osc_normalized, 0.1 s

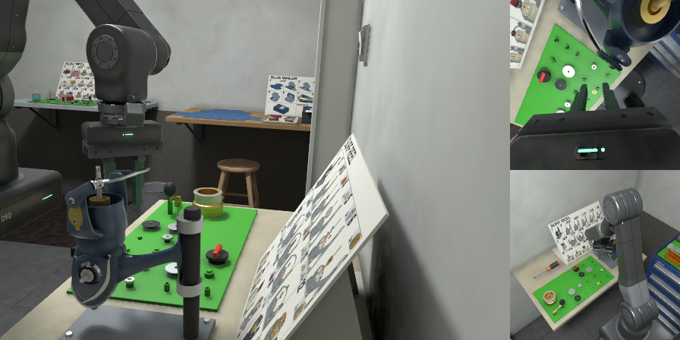R 456 -157 152, 0 -1 -100, -76 -65 0, 28. Base. Camera 747 -768 373, -13 96 -25, 99 15 5

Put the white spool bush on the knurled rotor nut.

[-0.001, -0.005, -0.125, 0.000, 0.000, 0.000, 0.49, 0.000, 0.000, 0.000]
